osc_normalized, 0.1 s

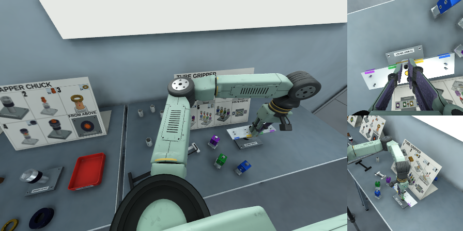R 452 -457 94, 0 0 -100, 23 97 0, 14. Base. Head -12 48. Camera 233 -16 541, 65 -14 -74, -21 -98 0

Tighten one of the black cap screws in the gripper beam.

[0.000, 0.000, 0.000, -0.001, -0.001, 0.296, 0.77, 0.000, 0.000, 0.000, 0.000, 0.000]
